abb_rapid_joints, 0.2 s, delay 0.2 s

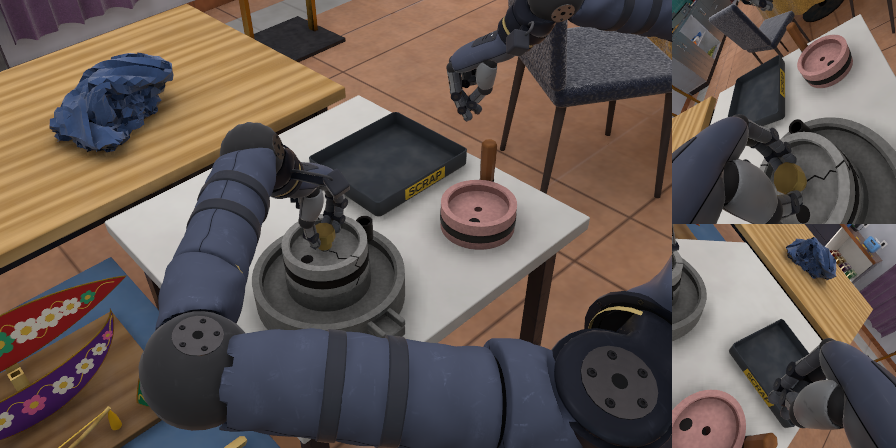R joints 94 47 -72 111 -104 80 -139, 538 -143 202, 0 0 -100, 92 39 0, 0, tips 15 57 119, 23 48 124, 5 39 119, -10 43 56, -22 42 51. L joints 107 51 -103 98 117 -56 -28, 537 160 139, 0 0 -100, -36 93 1, 26, tips 14 -25 124, 24 -66 126, 7 -66 125, -10 -41 56, -22 -42 51. Torso joints 553. Camera -87 582 785, 62 -44 -65, -63 -77 -8
T_ROB_R: MoveAbsJ [94.1,47.3,-72.4,110.5,-104.2,80.3,-139.4], vmax, fine, tool0;
T_ROB_R: g_MoveTo 0.0;
T_ROB_R: Set_thumb [14.8,56.6,118.7];
T_ROB_R: Set_index [22.8,48.1,123.6];
T_ROB_R: Set_middle [5.0,39.4,118.5];
T_ROB_R: Set_ring [-9.9,42.7,55.8];
T_ROB_R: Set_little [-21.7,41.8,50.8];
T_ROB_L: MoveAbsJ [107.3,51.2,-102.9,98.2,117.3,-55.9,-28.2], vmax, fine, tool0;
T_ROB_L: g_MoveTo 25.7;
T_ROB_L: Set_thumb [14.3,-25.3,124.3];
T_ROB_L: Set_index [24.5,-65.6,125.6];
T_ROB_L: Set_middle [6.6,-66.3,125.2];
T_ROB_L: Set_ring [-10.2,-41.5,56.4];
T_ROB_L: Set_little [-21.7,-42.0,51.0];
Set_torso [553.1];

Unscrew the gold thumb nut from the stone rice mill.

T_ROB_R: MoveAbsJ [94.0,47.3,-72.4,110.7,-104.3,80.3,-139.3], vmax, fine, tool0;
T_ROB_R: Set_thumb [21.8,85.3,96.8];
T_ROB_R: Set_index [17.8,30.1,113.4];
T_ROB_R: Set_middle [4.0,29.5,111.7];
T_ROB_R: Set_ring [-9.7,43.1,55.9];
T_ROB_R: Set_little [-21.2,41.5,51.0];
T_ROB_L: MoveAbsJ [117.9,51.8,-114.0,112.0,87.6,-49.1,30.2], vmax, fine, tool0;
T_ROB_L: g_MoveTo 10.7;
T_ROB_L: Set_thumb [17.3,-44.7,119.3];
T_ROB_L: Set_index [22.4,-54.5,122.5];
T_ROB_L: Set_middle [6.3,-57.2,122.1];
T_ROB_L: Set_ring [-10.1,-43.3,55.6];
T_ROB_L: Set_little [-21.3,-42.0,50.9];
Set_torso [554.2];
